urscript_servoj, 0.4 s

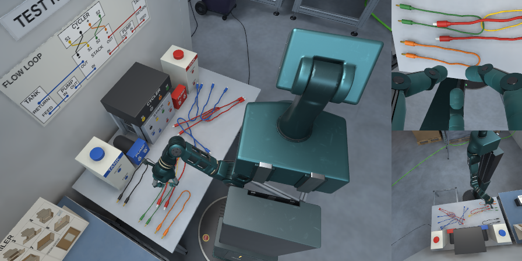R joints -85 9 116 37 -95 141, 26 375 1036, -11 3 -99, 75 -65 -11, 27, tips 0 -22 153, 19 11 152, -19 11 152. Torso joints 831. Base. Camera -247 103 2055, 47 18 -86, 25 -97 -6
servoj([-1.4920, 0.1596, 2.0324, 0.6513, -1.6508, 2.4592])
rq_move(209)
set_thumb([0.000, -0.022, 0.153])
set_index([0.019, 0.011, 0.152])
set_middle([-0.019, 0.011, 0.152])
set_torso([0.831])
set_base([0.000, 0.000, 0.0000])

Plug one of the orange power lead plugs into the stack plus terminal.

servoj([-1.7434, 0.2532, 1.9056, 0.6695, -1.5776, 2.4098])
rq_move(208)
set_thumb([0.000, -0.023, 0.153])
set_index([0.019, 0.011, 0.153])
set_base([0.000, 0.000, -0.0002])
